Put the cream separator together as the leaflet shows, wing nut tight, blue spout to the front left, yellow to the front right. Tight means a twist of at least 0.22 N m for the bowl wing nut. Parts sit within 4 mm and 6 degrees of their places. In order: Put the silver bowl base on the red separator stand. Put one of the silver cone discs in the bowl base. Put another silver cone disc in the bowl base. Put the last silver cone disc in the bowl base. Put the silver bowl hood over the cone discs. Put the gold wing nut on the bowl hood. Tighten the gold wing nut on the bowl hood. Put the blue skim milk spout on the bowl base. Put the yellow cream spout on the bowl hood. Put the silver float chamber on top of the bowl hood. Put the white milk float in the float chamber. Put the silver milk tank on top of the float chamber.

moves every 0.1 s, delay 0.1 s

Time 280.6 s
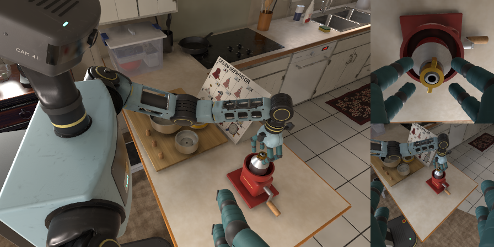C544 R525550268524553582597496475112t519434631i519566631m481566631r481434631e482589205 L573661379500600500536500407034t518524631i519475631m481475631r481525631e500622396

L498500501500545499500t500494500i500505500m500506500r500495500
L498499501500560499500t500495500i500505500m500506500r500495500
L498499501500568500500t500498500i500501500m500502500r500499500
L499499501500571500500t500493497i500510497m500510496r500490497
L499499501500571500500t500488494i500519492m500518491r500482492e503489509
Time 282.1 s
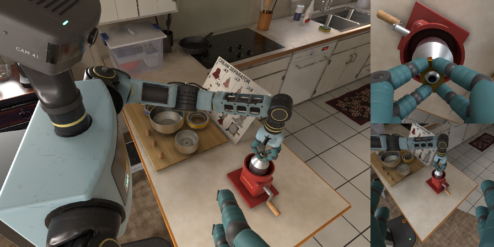C544 R525550268524553582597496475112t519434631i519566631m481566631r481434631e483589205 L573662379500600500427500568005t519508629i519487630m481493628r481513630e501616404

Li500503499
Lt499500500i500508498m500498501r500493498
Lt499496499i500514496m500502499r500488496
Lt499492497i500519493m500508496r500482493
L498500499500503500500t500492497
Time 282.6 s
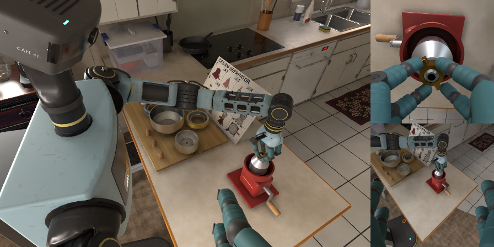C544 R525550268524553582597496475112t519434631i519566631m481566631r481434631e483589205 L573661379500600500453500588013t519510630i519482631m481493629r481518631e501615405

L498500499500512500500t500494498i500517494m500506498r500483494
L498500499500524500500t500496498i500515495m500499501r500485495
L498500499500532500500t500497499i500514496m500494503r500487496
L497500499500534500500t499498499i500512496m500492504r500488496
L497500499500526500500t499500500i500512496m500491504r500489496
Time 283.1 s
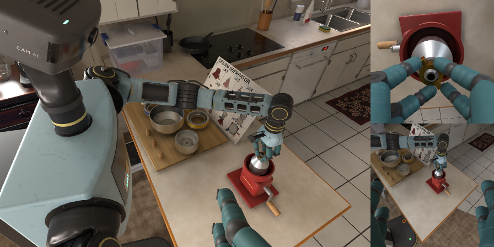C544 R525550268524553582597496475112t519434631i519566631m481566631r481434631e483589205 L574661379500600500475500597014t520509629i519479632m481496627r481519632e501614405

Li500512496m500497501r500490497
L497500501500507500500i500514496m500501499r500487496
Lt499498499i500518494m500506497r500482494
Lt499496499i500520494m500507497r500480494
L498500501t499496498i500521493m500507497r500479493
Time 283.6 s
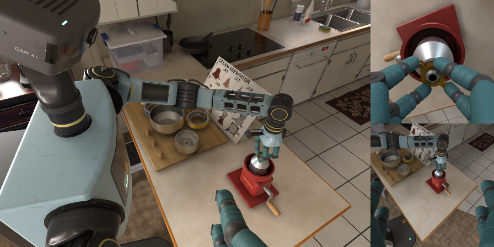C544 R525550268524553582597496475112t519434631i519566631m481566631r481434631e483589205 L573661379500600500493500600016t519509629i519477633m481492629r481523632e501614405

L498500501500506500500
L498500501500518500500i500520494m500503499r500480494
L498500501500528500500t500498499i500519494m500502499r500481494
L498500501500534500500t500499500
L498500501500530500500r500481494
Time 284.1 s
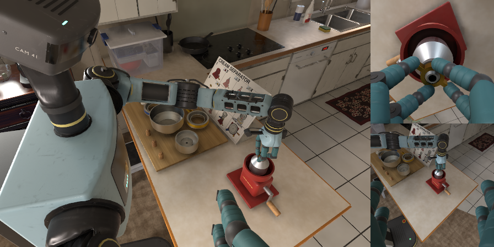C544 R525550268524553582597496475112t519434631i519566631m481566631r481434631e483589205 L573662379500600500508500600013t519506628i519477633m481496627r481523633e501613406

Lt499502501i500518495m500498501r500482495
L499500502500509500500t499504502i500511497m500495503r500492498
Lt499503502i500502500m500494503r500496499
Lt499504502i500501500m500493504r500497499
Lt499505502i500501500m500492504r500499499
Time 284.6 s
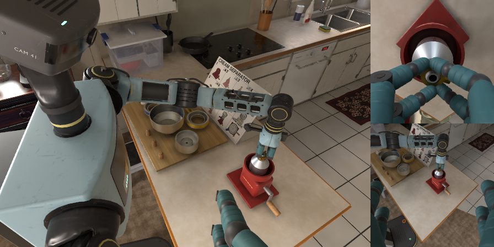C544 R525550268524553582597496475112t519434631i519566631m481566631r481434631e483589205 L573661379500600500534500594000t520504628i519490630m481499626r481512630e501613406

L498501501500502500500i500499500m500491504r500499500
L498501501500511500500r500500501e501496502
L498501501500522500500t499506502
L498501501500531500500t499506503m500490505
L498501501500534500500i500500501r500500499
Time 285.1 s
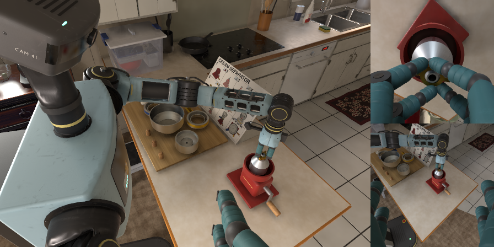C544 R525550268524553582597496475112t519434631i519566631m481566631r481434631e483589205 L573661379500600500548500588002t520505628i519487630m481499626r481513631e501612407

L498501501500525500500
L497501500500514500500t499503500i500502500m500488505
Lr500499500
Lt500499500m500490505
hold
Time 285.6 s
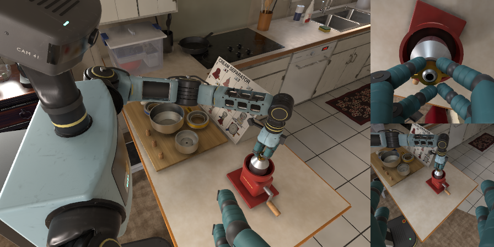C544 R525550268524553582597496475112t519434631i519566631m481566631r481434631e483589205 L573661379500600500569500572011t518512631i519485632m481499626r481513631e501611407

L497501501
L497501501500506501500
L497501501500517501500
L497501501500527500500
L497501501500533500500i500501500
L498500501500529500500
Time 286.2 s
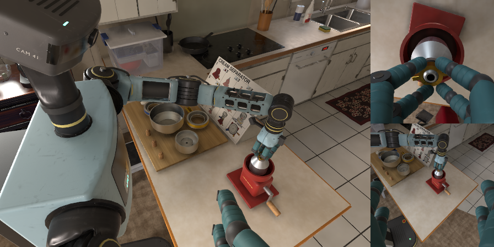C544 R525550268524553582597496475112t519434631i519566631m481566631r481434631e483589205 L573661379500600500580500560008t519511631i519486631m481493629r481513631e501611407

L498500501500519500500i500501499
hold
hold
hold
hold
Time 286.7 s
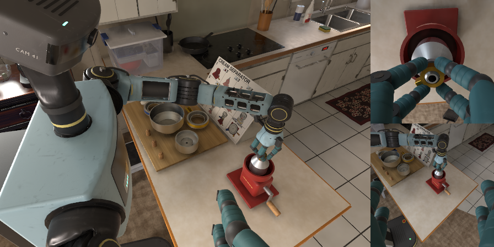C544 R525550268524553582597496475112t519434631i519566631m481566631r481434631e483589205 L573662379500600500593500537007t519510631i519487631m481490631r481513631e501610408

L498499501500512500500t499500500
L498499501500523500500
L499499501500532500500
L499500501500534500500
L499500501500526500500
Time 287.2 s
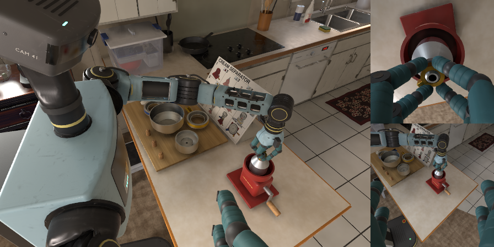C544 R525550268524553582597496475112t519434631i519566631m481566631r481434631e483589205 L573661379500600500599500514003t520506629i519487631m481495629r481513631e502610408

Lt498508502m500492503
hold
hold
hold
L499501502500493500500t499510503
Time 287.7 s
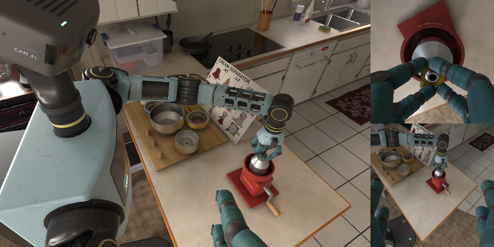C544 R525550268524553582597496475112t519434631i519566631m481566631r481434631e483589205 L573661379500600500600500498000t520503627i519487631m481498627r481513631e502609407

L499501502500483500500t499514504i500496501m500485504r500504500
L499501502500465500500t499521504i500489501m500478504r500512500
L499501501500450499500t499523503i500484500m500474503r500516500
L499501501500439499500t499524503i500486500m500473503r500514500
L499502501500434500500t499523502m500473503e499502498
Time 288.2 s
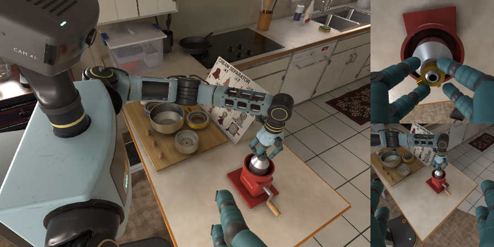C544 R525550268524553582597496475112t519434631i519566631m481566631r481434631e483589205 L573661379500600501592500538024t520516629i519476631m481487629r481524631e502610407

L499501501499433500500t499516501m500478502
L498499501499432500500t499503500m500494501
L497499500500433500500t500497500m500502500
L497499500500432500500t500495500m500506500
L498500500500433500500
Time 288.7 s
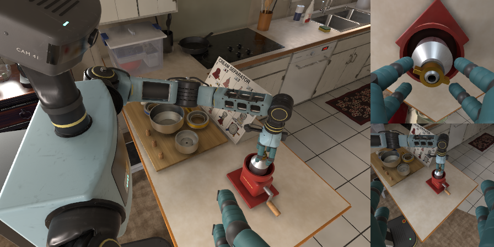C544 R525550268524553582597496474112t519434631i519566631m481566631r481434631e483589205 L573662379500600500521500598046t518533631i519470631m481466631r481530631e501612407

L499500501500432500500
L499500502500432500500t500499500
L499499501500432500500
L498499501500433500500
L498499501500433499500
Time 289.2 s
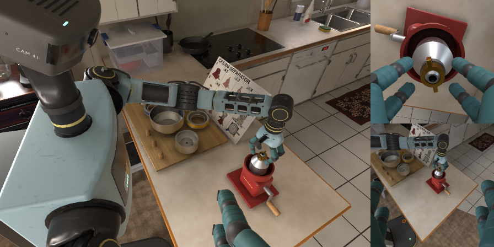C544 R525550268524553582597496475112t519434631i519566631m481566631r481434631e483589205 L573662379499600500424499564044t519530631i519470631m481470631r481530631e501615404

L498500501500433499500
L498500501500432499500
L498500501500432500500e500503495
L498500501500436500500
L498500501500454500500
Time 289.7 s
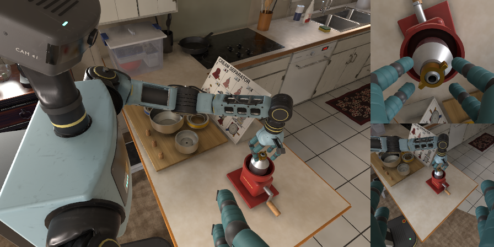C544 R525550268524553582597496475112t519434631i519566631m481566631r481434631e483589205 L573662379500600500402500482044t519530631i519470631m481470631r481530631e500618402

hold
hold
hold
hold
hold
L499499500500508500500t500488500i500512500m500512500r500488500
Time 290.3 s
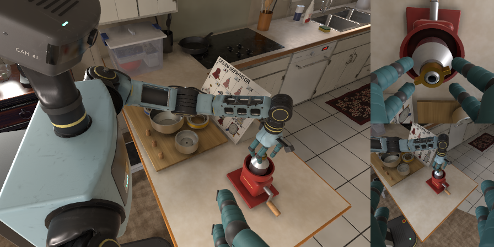C544 R525550268524553582597496475112t519434631i519566631m481566631r481434631e483589205 L573662379500600500412500453044t519530631i519470631m481470631r481530631e500618402

L499499500500518500500
L499499500500534500500t500488500i500512500m500513500r500488500
L499499501500548500500t500496498i500506498m500508497r500494498
L498499501500557500500t500487494i500517492m500523490r500483492
L498499502499558500500t499486493i500518491m500525489r500482491
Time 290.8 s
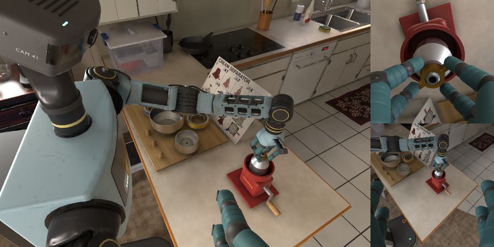C544 R525550268524553582597496475112t519434631i519566631m481566631r481434631e483589205 L573662379500600500400500492022t519521631i519483630m481477632r481517630e501617402

L498499502499543500500t499491496i500512494m500518493r500485493
Lt499493498i500508497m500515494r500486494
Lt500493498i500510495m500517492r500483492
hold
Li500511494m500517492
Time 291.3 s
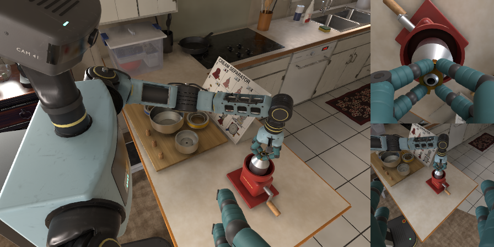C544 R525550268524553582597496475112t519434631i519566631m481566631r481434631e483589205 L573662379500600500407500537002t518511627i519494626m481487628r481511627e501616403

hold
L498499501500506500500
L498499501500517500500i500512493
L498499501500528499500t500495498
L498498501500534499500m500515493
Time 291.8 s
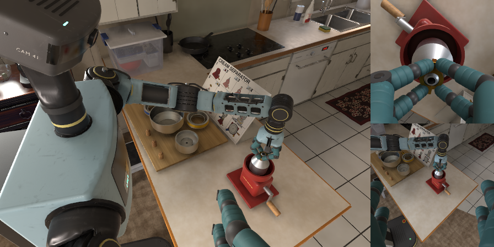C544 R525550268524553582597496475112t519434631i519566631m481566631r481434631e483589205 L573662379500600500412500547000t519511627i519495625m481491627r481508626e501616403

L498500501500529500500i500507496m500508496r500490495
L498502501500519500500i500503499m500506497r500495497
Lt500496498i500505497m500507496r500493496
Li500508497m500508496r500491496
Lt500496498i500509496m500510495r500489495
